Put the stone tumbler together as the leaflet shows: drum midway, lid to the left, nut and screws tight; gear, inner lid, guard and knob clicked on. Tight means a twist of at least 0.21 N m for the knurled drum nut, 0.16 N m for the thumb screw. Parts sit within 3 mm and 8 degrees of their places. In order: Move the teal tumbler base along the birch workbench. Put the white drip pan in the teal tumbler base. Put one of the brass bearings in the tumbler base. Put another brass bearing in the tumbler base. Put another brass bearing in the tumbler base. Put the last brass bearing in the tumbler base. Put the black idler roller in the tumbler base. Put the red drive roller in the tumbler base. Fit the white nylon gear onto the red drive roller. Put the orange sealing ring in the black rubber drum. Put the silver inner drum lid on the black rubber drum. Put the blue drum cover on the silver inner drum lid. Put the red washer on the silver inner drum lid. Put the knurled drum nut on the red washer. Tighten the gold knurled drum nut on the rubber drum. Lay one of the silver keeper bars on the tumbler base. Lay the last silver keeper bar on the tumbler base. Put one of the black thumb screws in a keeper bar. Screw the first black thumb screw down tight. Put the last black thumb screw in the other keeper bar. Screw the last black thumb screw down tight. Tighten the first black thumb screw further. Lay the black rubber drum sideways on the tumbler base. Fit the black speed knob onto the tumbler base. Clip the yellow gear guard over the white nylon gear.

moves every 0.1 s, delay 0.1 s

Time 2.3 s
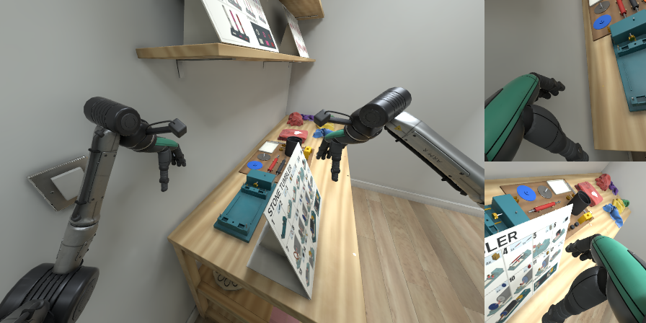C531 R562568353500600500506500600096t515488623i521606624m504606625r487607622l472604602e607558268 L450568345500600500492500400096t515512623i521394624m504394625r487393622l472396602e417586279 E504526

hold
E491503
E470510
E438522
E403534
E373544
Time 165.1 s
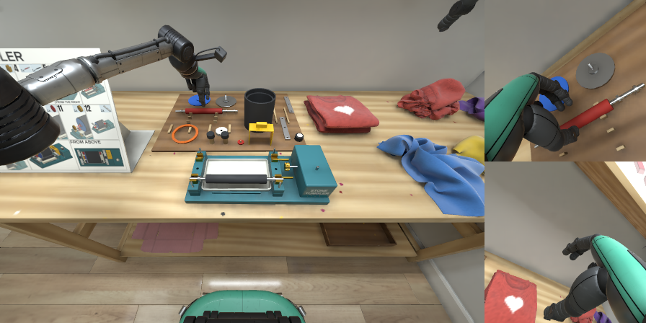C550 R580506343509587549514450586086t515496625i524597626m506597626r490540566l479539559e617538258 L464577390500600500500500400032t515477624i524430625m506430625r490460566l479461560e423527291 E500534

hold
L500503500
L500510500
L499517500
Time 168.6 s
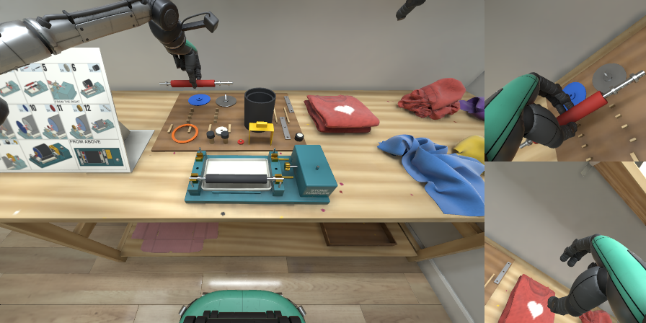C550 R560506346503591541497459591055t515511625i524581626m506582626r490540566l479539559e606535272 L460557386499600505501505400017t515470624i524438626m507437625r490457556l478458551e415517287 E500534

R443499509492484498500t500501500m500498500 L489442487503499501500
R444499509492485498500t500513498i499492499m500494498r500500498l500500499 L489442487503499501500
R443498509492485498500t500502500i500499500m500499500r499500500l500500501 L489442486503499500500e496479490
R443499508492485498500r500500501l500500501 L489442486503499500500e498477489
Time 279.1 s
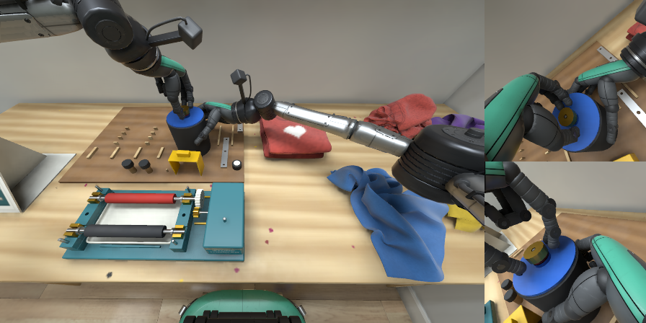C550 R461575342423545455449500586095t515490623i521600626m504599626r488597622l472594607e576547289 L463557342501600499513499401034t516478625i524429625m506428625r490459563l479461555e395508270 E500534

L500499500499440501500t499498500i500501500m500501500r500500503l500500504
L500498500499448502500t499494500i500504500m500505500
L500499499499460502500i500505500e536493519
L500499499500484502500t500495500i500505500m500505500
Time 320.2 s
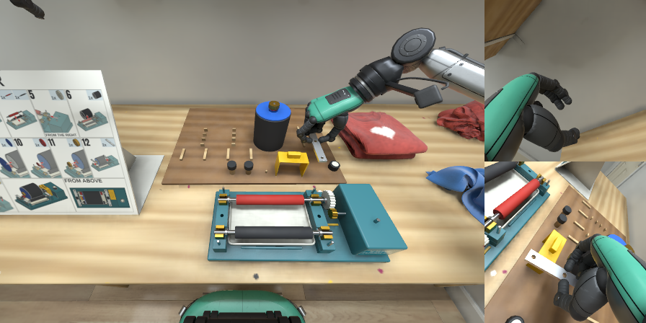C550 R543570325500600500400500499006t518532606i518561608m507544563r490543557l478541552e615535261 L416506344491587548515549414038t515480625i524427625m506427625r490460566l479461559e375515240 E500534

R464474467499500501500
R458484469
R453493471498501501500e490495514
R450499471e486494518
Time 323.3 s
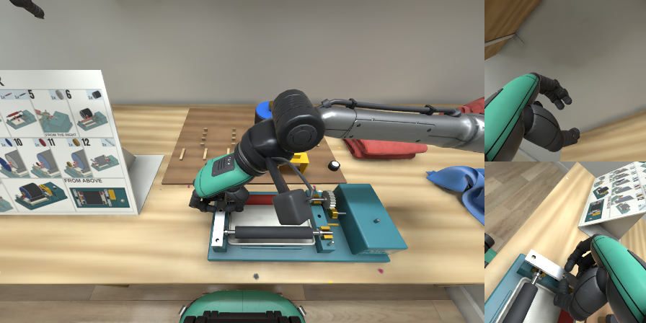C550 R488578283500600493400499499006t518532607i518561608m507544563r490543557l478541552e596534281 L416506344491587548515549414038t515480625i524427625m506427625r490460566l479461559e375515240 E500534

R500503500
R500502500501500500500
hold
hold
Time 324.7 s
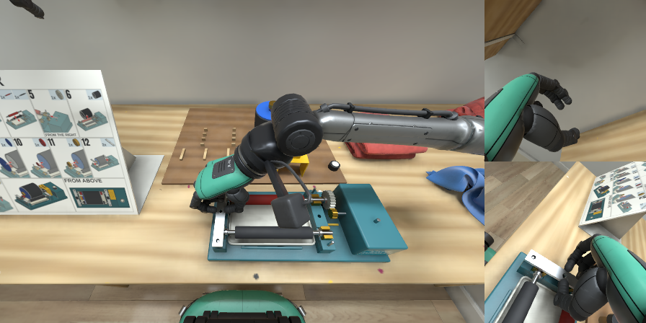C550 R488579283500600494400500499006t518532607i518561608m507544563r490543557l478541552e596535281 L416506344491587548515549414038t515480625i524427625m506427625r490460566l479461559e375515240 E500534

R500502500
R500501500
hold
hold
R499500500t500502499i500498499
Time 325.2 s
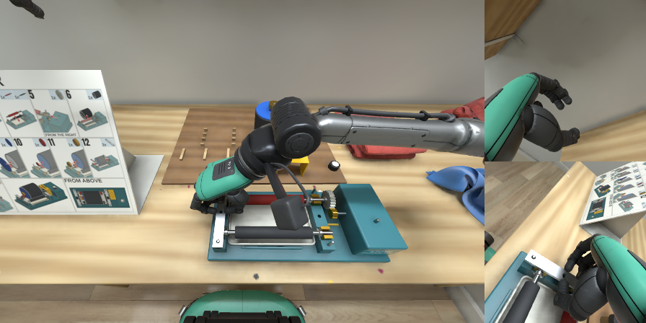C550 R488580283500600494400499499006t518532607i518561608m507544563r490543557l478541552e596535281 L416506344491587548515549414038t515480625i524427625m506427625r490460566l479461559e375515240 E500534

Rt501500500i500499500
Rt500499500i500501500
Rt500498500i500502500
Rt500497500i500503500
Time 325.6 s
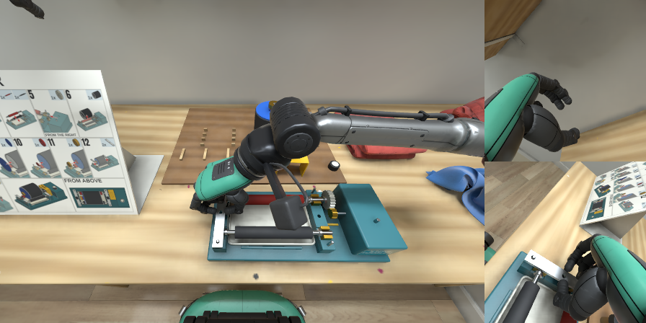C550 R488580283499600494400499499007t518531607i518561608m507544563r490543557l478541552e596535281 L416506344491587548515549414038t515480625i524427625m506427625r490460566l479461559e375515240 E500534

R500499499t499497500i499503500
R500495499t499497500i499504500m500500501
R500489500t500499500m500499505r500498504l501498502
R502478501500501500500m500500506r500499504l501497503
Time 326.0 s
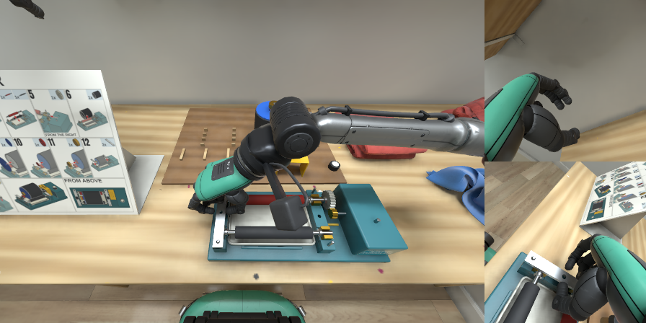C550 R488579283500600494400499499012t517527607i517565608m507544564r490543557l478541552e596535281 L416506344491587548515549414038t515480625i524427625m506427625r490460566l479461559e375515240 E500534

R506468504501503501500t500498500i500503500m500500506r500499503l500499505
R516466509502508502500m500500506r500498504l500500504e517483487
R527470515504514503500r500498504
R534474520505518503500l500500502
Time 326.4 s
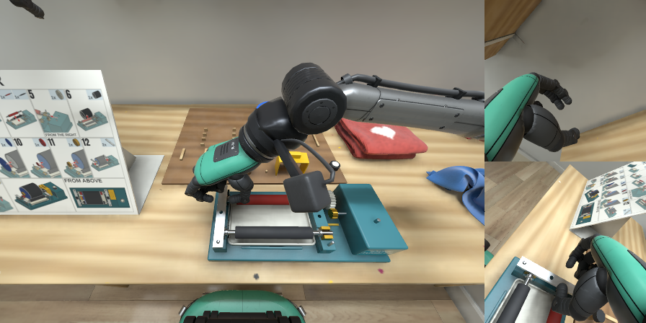C550 R490568285498600495400498504016t517526607i517568608m507544571r490541561l478539557e599530279 L416506344491587548515549414038t515480625i524427625m506427625r490460566l479461559e375515240 E500534

R536475521505519503500r500500502
R536475522505519503500l501500502
R536476522505519503500r500501502l501500501
R536476522506519503500
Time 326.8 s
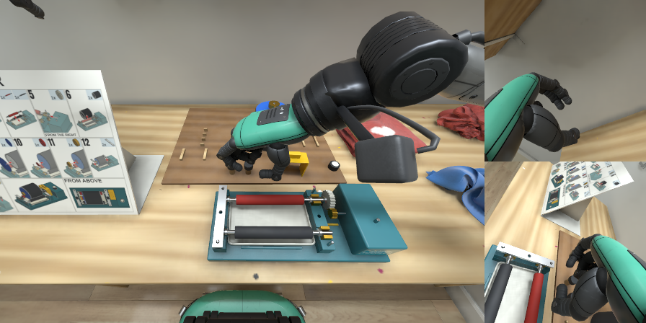C550 R504558294493600504405492529016t517525607i517569608m507544574r490540565l478539559e612527266 L416506344491587548514549414038t515480625i524427625m506427625r490460566l479461559e375515240 E500534

R536476521506519503500
R536475521506519503500
R536476521505519504500
R536476522505519504500
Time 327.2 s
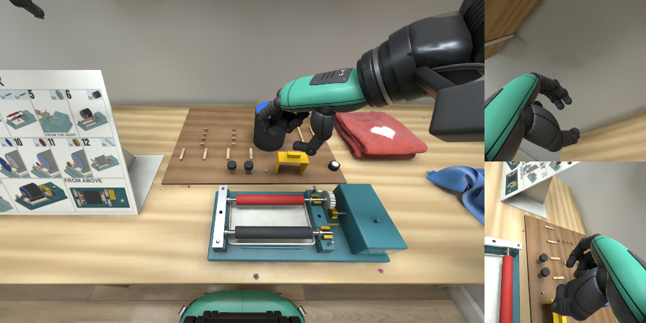C550 R521547304490598515418483555016t517525607i517569608m507544574r490540566l479539560e621526250 L416506344491587548515549414038t515480625i524427625m506427625r490460566l479461559e375515240 E500534

R536476522505519503500
R536476522506519503500
R536476522506519503500
R535476522506519503500
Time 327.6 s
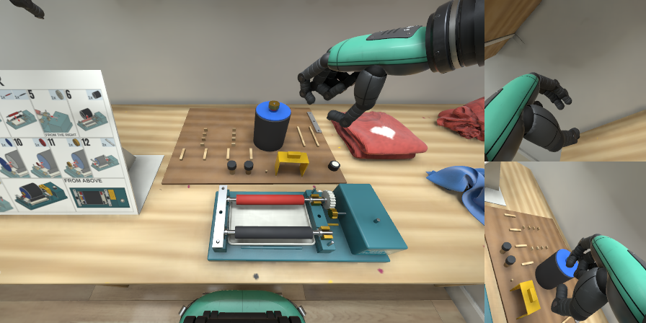C550 R533538313490597524435476572016t517525607i517569608m507544574r490540566l479539560e624526243 L416506344491587548515549414038t515480625i524427625m506427625r490460566l479461559e375515240 E500534

R535476522506520503500
R535476522506520503500
R535476522505519503500
R535475522506519503500
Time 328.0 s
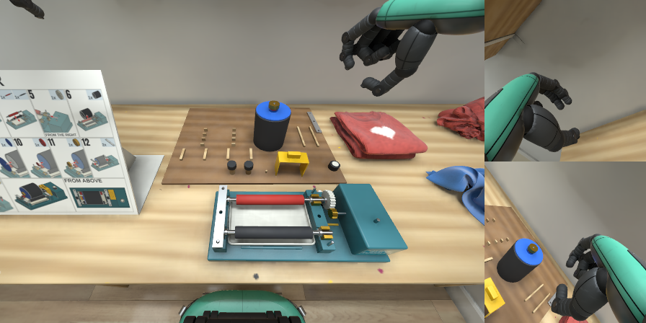C550 R548529322494594534458467584016t517525607i517569608m507544574r490540566l479539560e625525239 L416506344491587548515549414038t515480625i524427625m506427625r490460566l479461559e375515240 E500534

R536476522506519503500e500496500
R536476522506520503500e499495502
R535476522506520504500e498495506
R534477522506519503500e497495508 Le501500500
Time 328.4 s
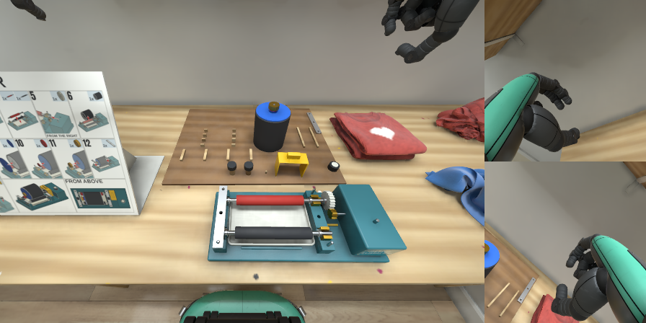C550 R563519332499591542483458589016t517525607i517569608m507544574r490540566l479539560e625525239 L416507344491587548514549414038t515480625i524427625m506427625r490460566l479461559e375516240 E500534

R533478522505519503500
R529484521504519503500
R521493520503520504500
R509510519500519504500
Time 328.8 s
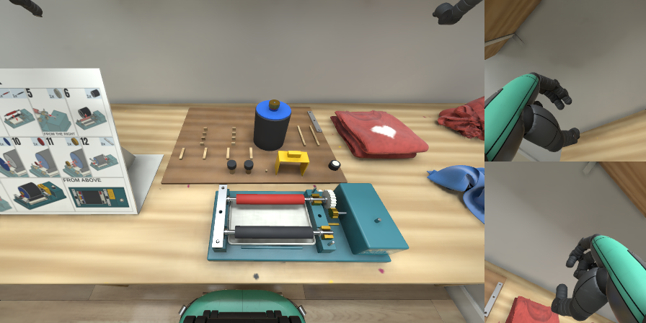C550 R576509340506588547510452587016t517525607i517569608m507544574r490540566l479539560e623522243 L416506343491587548515549414038t515480625i524427625m506427625r490460566l479461559e375514239 E500534

R498525518497519505500
R492534518495519505500
R491535517495519506500
R491534517495519506500
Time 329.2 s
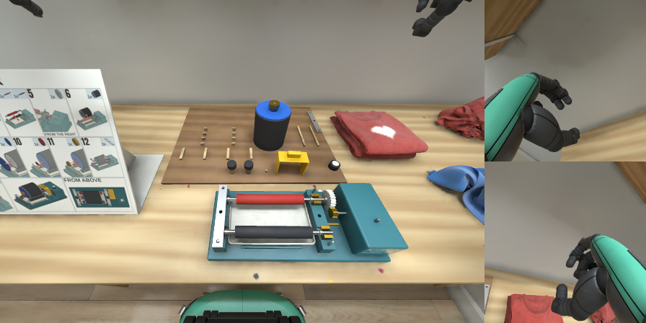C550 R578519349513590541539458582016t517525607i517569608m507544574r490540566l479539560e618521255 L416506343491587548515549414038t515480625i524427625m506427625r490460566l479461559e375515240 E500534

R492534516494519506500e482500529
R492534516494519505500e480500529
R492534516495519505500e479502528
R492534517495519506500e478505527
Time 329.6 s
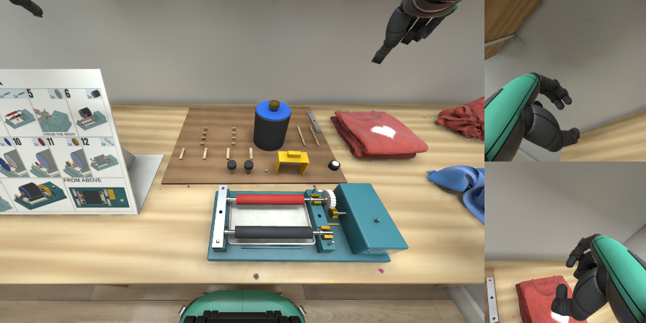C550 R574533355515594530563468571016t517525607i517569608m507544574r490540566l479539560e610522267 L416506343491587548515549414038t515480625i524427625m506427625r490460566l479461559e375515240 E500534

R492533517495519506500e476505526
R493533517495518506500e474506525 Le500502501
R493534516495518506500e473509525
R493535517495519506500e472509523
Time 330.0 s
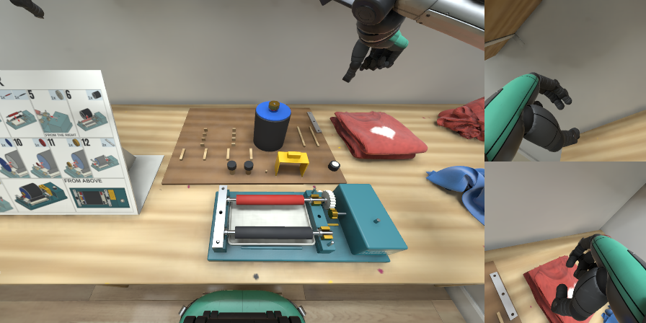C550 R571548362513597520582479553016t517525607i517569608m507544574r490540566l479539560e600525278 L416506344491587548515549414038t515480625i524427625m506427625r490460566l479461559e375516240 E500534

R493534517495519506500
R493532517495518506500
R493533516495518506500
R493533516495519506500
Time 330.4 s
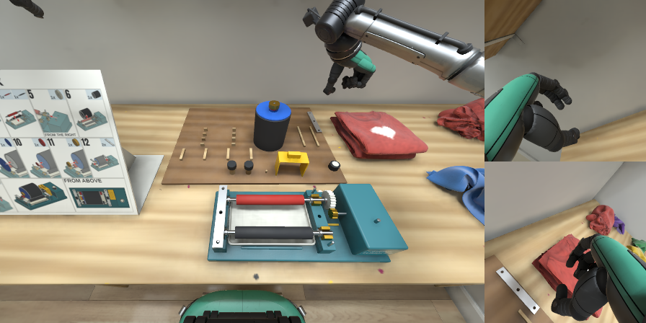C550 R569560367509599510593488534016t517525607i517569608m507544574r490540566l479539560e591528284 L416506344491587548515549414038t515480625i524427625m506427625r490460566l479461559e375515240 E500534

R493534516496519505500
R494534515496517505500
R495533513497514504500
R497526508498508503500
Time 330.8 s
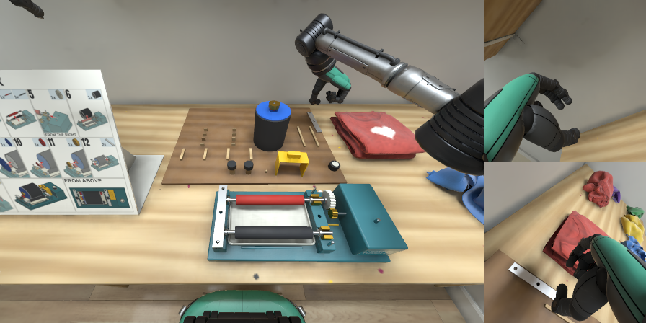C550 R565576374502600501600498507016t517525607i517569608m507544574r490540566l479539560e569533292 L416506344491587548515549414038t515480625i524427625m506427625r490460566l479461559e375515240 E500534

R499519503500503501500
R501509500
R501503500
R501500500500500500500
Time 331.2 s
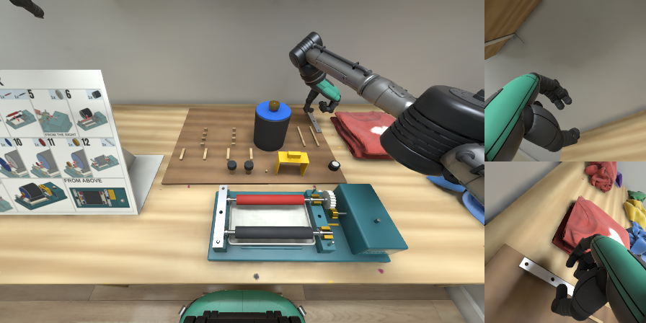C550 R564583375500600500600500502016t517525607i517569608m507544574r490540566l479539560e566535293 L416506344491587548514549414038t515480625i524427625m506427625r490460566l479461559e375515240 E500534

hold
R500499500
hold
R501502500
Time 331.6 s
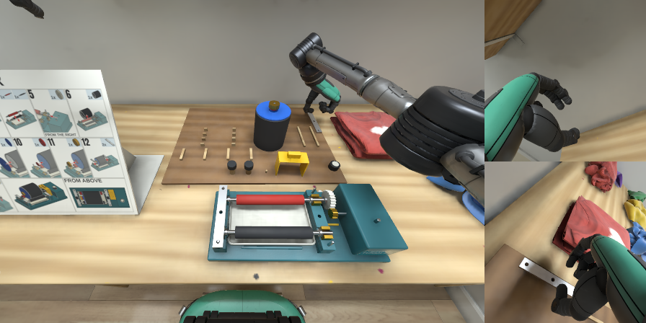C550 R565583375500600500600500502016t517525607i517569608m507544574r490540566l479539560e566535293 L416506344491587548515549414038t515480625i524427625m506427625r490460566l479461559e375516240 E500534

R502508499
R503515499
R503520500500499500500
R502521500
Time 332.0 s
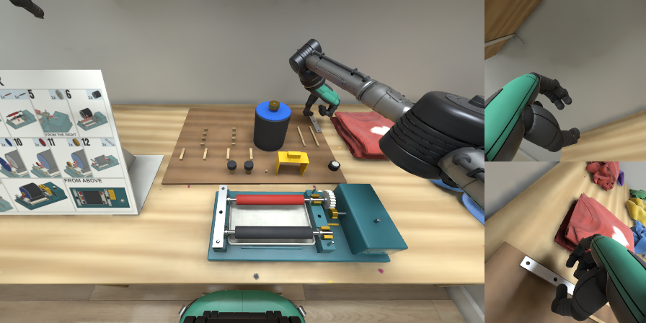C550 R565587375500600500600500502016t517525607i517569608m507544574r490540566l479539560e566537293 L416506344491587548515549414038t515480625i524427625m506427625r490460566l479461559e375516240 E500534

R501519500
R500513500
R500509500
R500505500t500505500i500495500
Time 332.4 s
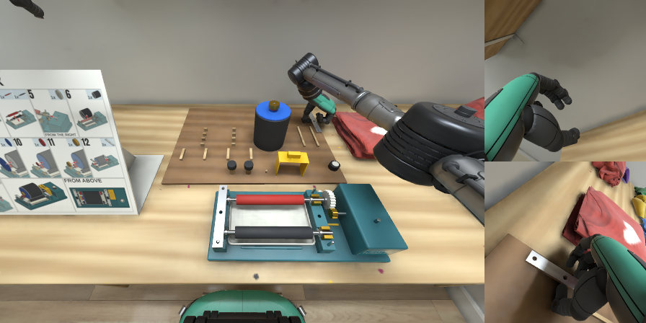C550 R566594375500600500600500503016t517525606i517569608m507544574r490540566l479539560e566541292 L416506344491587548515549414038t515480625i524427625m506427625r490460566l479461559e375516240 E500534

R500505499
Rt500504500i500495500
R502505500i500495500
Ri500499499
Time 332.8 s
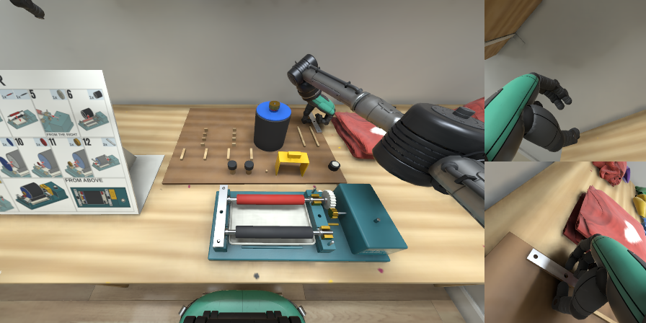C550 R566594375500600500600500503010t517529605i517564608m507544574r490540566l479539560e566541293 L416506344491587548515549414038t515480625i524427625m506427625r490460566l479461559e375516240 E500534

R501505500500500499500t500503501
Rt501504501
hold
Rt501504501
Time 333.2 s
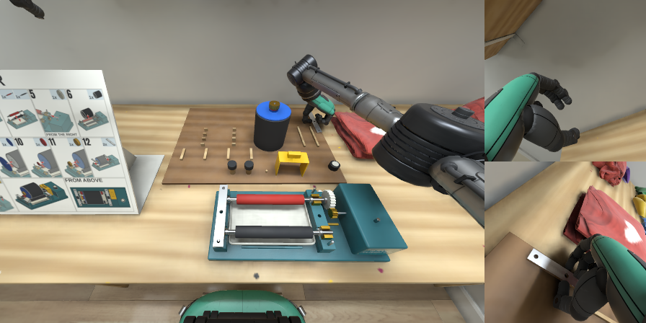C550 R566594375500600500600500503009t517530605i517565608m507544574r490540566l479539560e566541293 L416506344491587548515549414038t515480625i524427625m506427625r490460566l479461559e375516241 E500534

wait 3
R502504500
hold
R502503500t500498501
R502502500t501501500i501497499m500500499r500500498l500500499
R502498500t501502500i501496498m500500497r500500497l500500497
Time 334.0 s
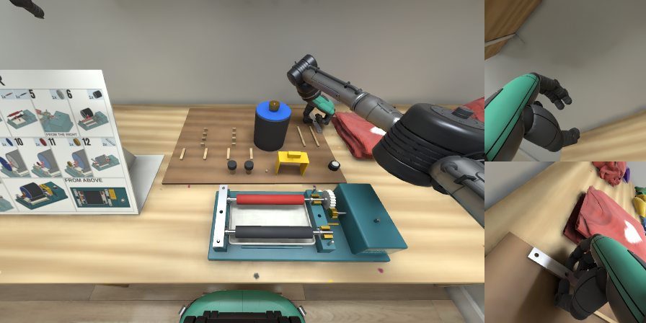C550 R566594375500600500600500503007t517532605i518564608m507544574r490540566l479539560e566541293 L416506344491587548515549414038t515480625i524427625m506427625r490460566l479461559e375516240 E500534

R501494500r500500497l501500497
R500486500t500503500i500497499m500500497r500500497e503491501
R500477499t500503499m500500497r500500497l501501498e504487501
R500474499t500503499i500498500m500500497r500500497l500500498e503487500
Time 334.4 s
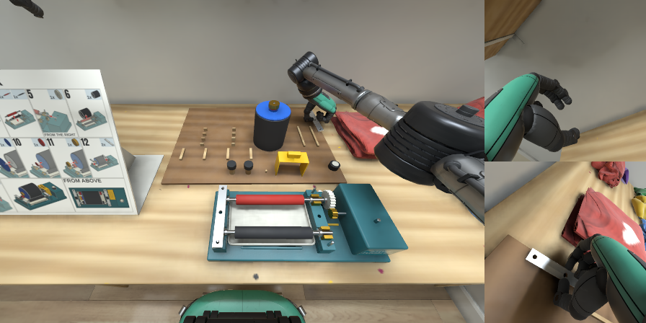C550 R566592375500600500600500503005t518533606i518562606m507544570r490540563l479539557e566539292 L416506343491587548514549414038t515480625i524427625m506427625r490460566l479461559e375515240 E500534

R500478499m500500497r500500497l500500498
R500486499t500504499i500497500m500500497r500500497l500500498
R500493500t500504498m500500497l500501498
Rr500501498
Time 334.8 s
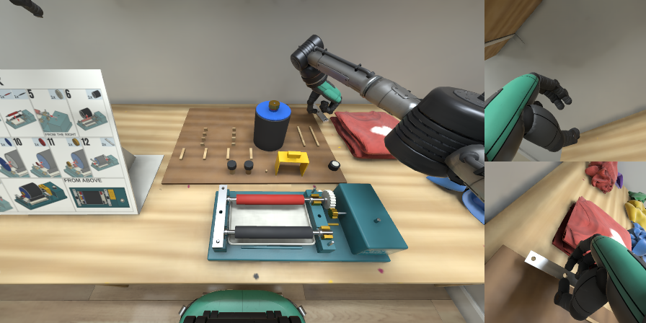C550 R566583375500600500600500503004t517534606i518561607m507544566r490540559l479540553e568535293 L416506344491587548515549414038t515480625i524427625m506427625r490460566l479461559e375515240 E500534

Ri501497499m500501498l500501499
Rt501504498r500501499l500501499
R500500499500499500500r499501499
R499498497500496500500
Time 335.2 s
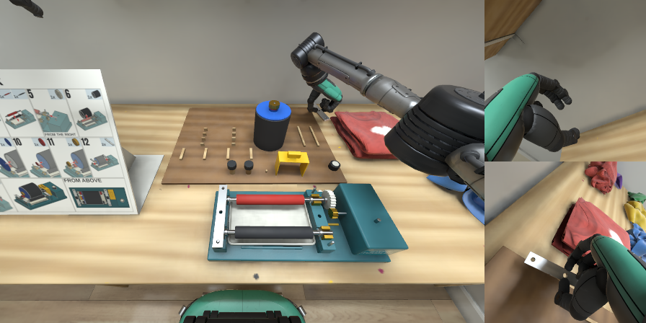C550 R566583375501600500600499503004t517534606i518561608m507545564r490541557l478541552e567535293 L416506343491587548515549414038t515480625i524427625m506427625r490460566l479461559e375515240 E500534

R499496495501492499500
R498494493502486499500
R497493490502482498500
R496491489502480498500
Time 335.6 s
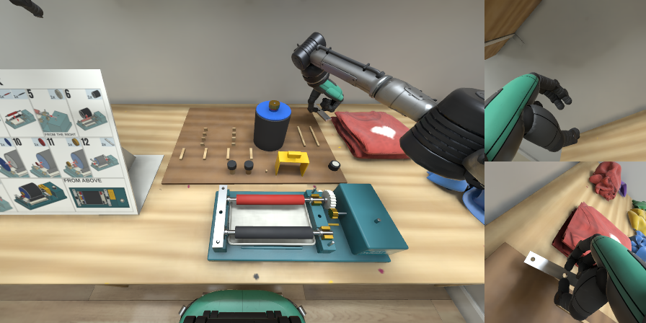C550 R565581373502600502599498514005t518534606i519561608m507545564r490542557l478541552e575535291 L416506344491587548515549414038t515480625i524427625m506427625r490460566l479461559e375515240 E500534

R496491489502479498500
R496491489502479498500e530495486
R496491489501480498500
R497490489501480498500
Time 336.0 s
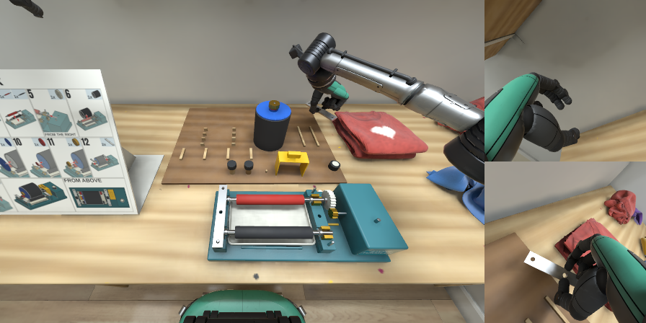C550 R563577369504600506589494545005t518534606i519561608m507545564r490542557l478541552e591534284 L416506344491587548515549414038t515480625i524427625m506427625r490460566l479461559e375515240 E500534

R497491489502480498500
R497491489502480498500
R496491490502479498500
R496490490502479498500t501505497i500497499r500501500
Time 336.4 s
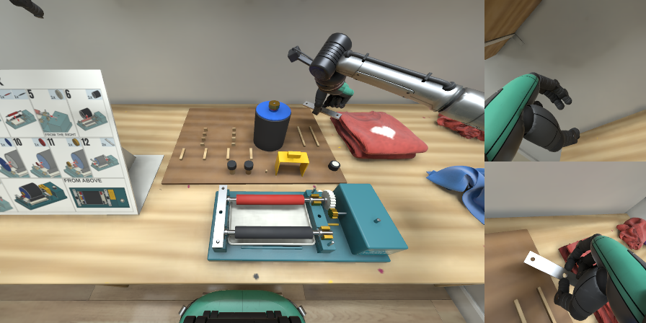C550 R562574365505599510573490568005t518534606i519561608m507545564r490542557l478541552e600534278 L416506344491587548515549414038t515480625i524427625m506427625r490460566l479461559e375515240 E500534

R496491489502480498500
R497491489502480498500e520495481
R497491489502480499500
R497490489502479499500
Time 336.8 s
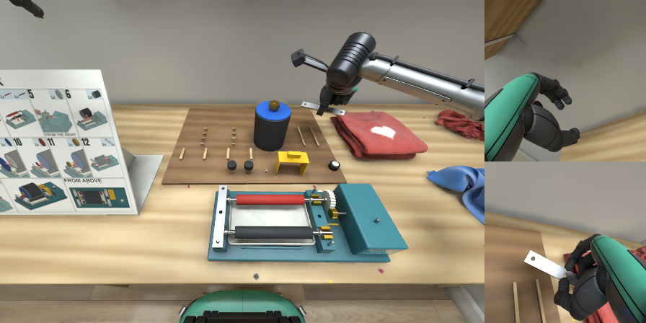C550 R561570361505599514550485585004t518534606i518561608m507545564r490542557l478541552e608532270 L416506344491587548515549414038t515480625i524427625m506427625r490460566l479461559e375515240 E500534

R497491489502479498500
R497491490502480498500
R496491490502480498500
R497491490502480498500
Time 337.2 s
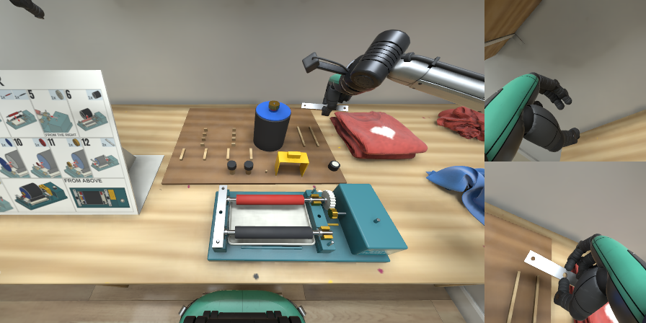C550 R559567357503598518523482595004t518534606i518561608m507545564r490542557l478541552e614532263 L416506344491587548515549414038t515480625i524427625m506427625r490460566l479461559e375516240 E500534

R497492489502479498500
R497495490500479498500
R497498490498480498500
R497501491496480498500
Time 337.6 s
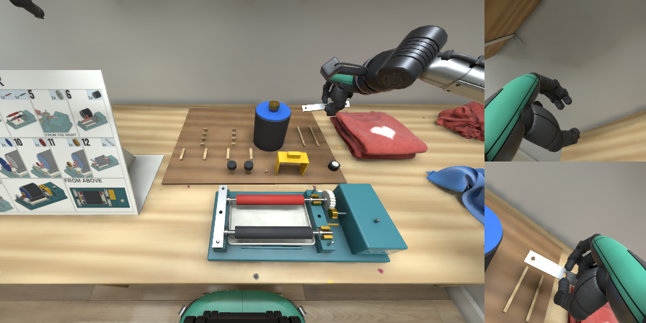C550 R558564353501598520498480598004t518534606i518561608m507545564r490542557l478541552e618532258 L416506344491587548515549414038t515480625i524427625m506427625r490460566l479461559e375516240 E500534

R497502491496480498500
R496502491496480498500
R497502490496480498500e502496496
R496502490496480497500
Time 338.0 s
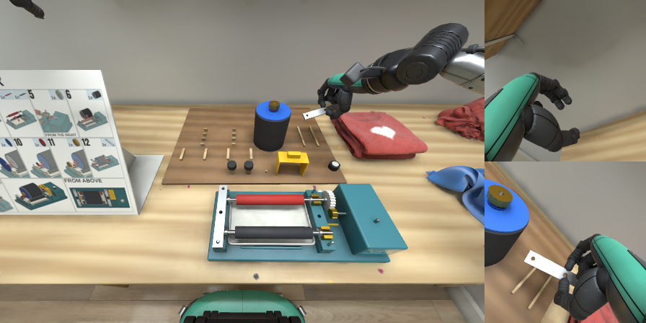C550 R557565349499599515470486594004t518534606i518561608m507545564r490542557l478541552e619532254 L416506344491587548515549414038t515480625i524427625m506427625r490460566l479461559e375516240 E500534

R497501491496480497500
R496502491496480497500
R497502490496480498500
R496502490496479498500
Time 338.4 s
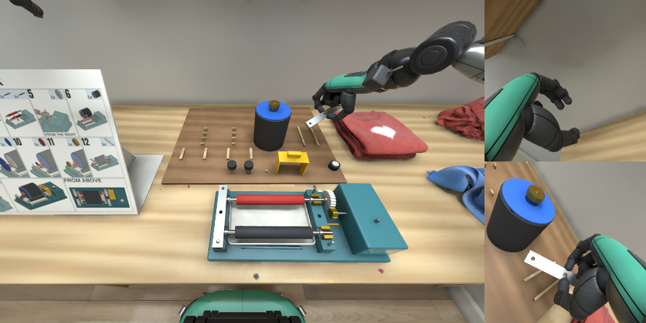C550 R555566345500600509444493583004t518534606i518561608m507545564r490542557l478541552e620531254 L416506344491587548515549414038t515480625i524427625m506427625r490460566l479461559e375515240 E500534

R496502491496480497500
R496503491496480497500
R496503490496480497500
R496502490496480497500
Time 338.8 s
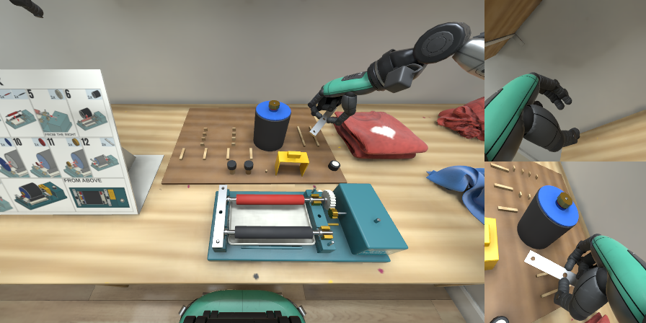C550 R554567341502600503421500561004t518534606i518561608m507545564r490542557l478541552e618532257 L416506344491587548515549414038t515480625i524427625m506427625r490460566l479461559e375515240 E500534

R496502490496480497500
R496502491496480497500
R496503491496480497500e492498512
R496502490496480497500e492497512
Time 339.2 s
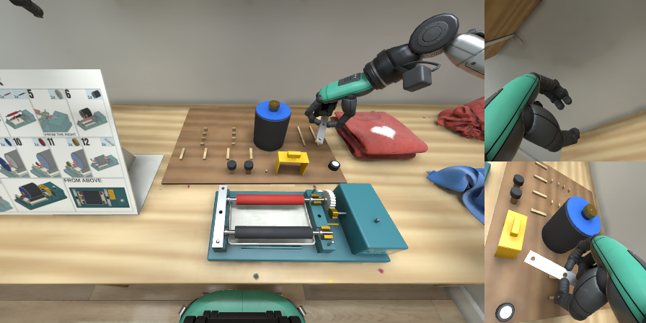C550 R552568337506600500408505539004t518534606i518561608m507545564r490542557l478541552e616533260 L416506344491587548515549414038t515480625i524427625m506427625r490460566l479461559e375515240 E500534

R496502490496480497500
R497502492496484498500
R498501495497488499500
R499500497
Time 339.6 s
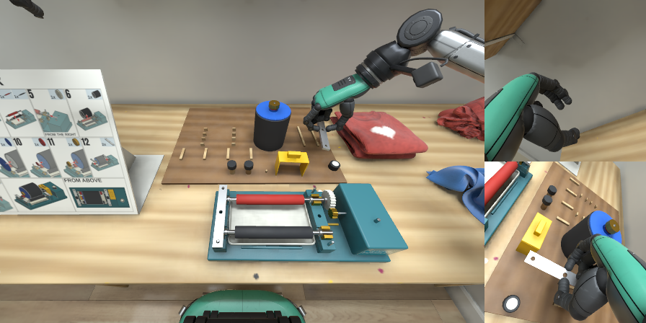C550 R551569333510599496401510513004t518534606i518561608m507545564r490542557l478541552e613532264 L416506344491587548515549414038t515480625i524427625m506427625r490460566l479461559e375515240 E500534

R499500498499498499500
hold
R500499500500500500500
hold
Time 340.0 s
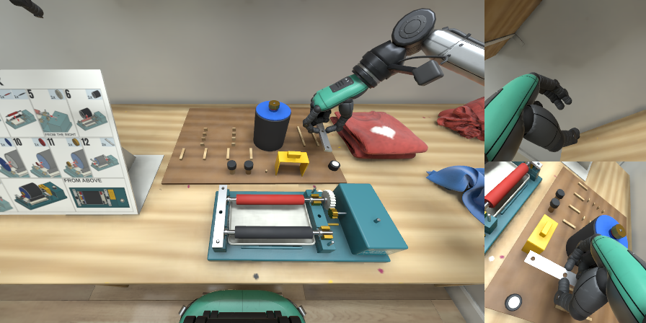C550 R551569332511599495401511508004t518534606i518561608m507545564r490542557l478541552e612532266 L416506344491587548515549414038t515480625i524427625m506427625r490460566l479461559e375515240 E500534

hold
B497501500
B487503500
B473507500
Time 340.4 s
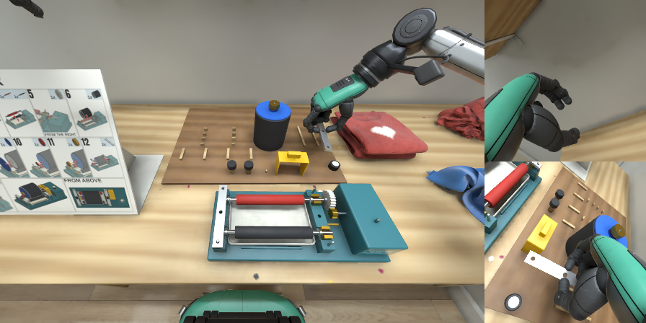C550 R551569332511599495401511508004t518534606i518561608m507545564r490542557l478541552e612532265 L416506344491587548514549414038t515480625i524427625m506427625r490460566l479461559e375515240 E500534

B459510501
B448512501
B441514501
B438515501
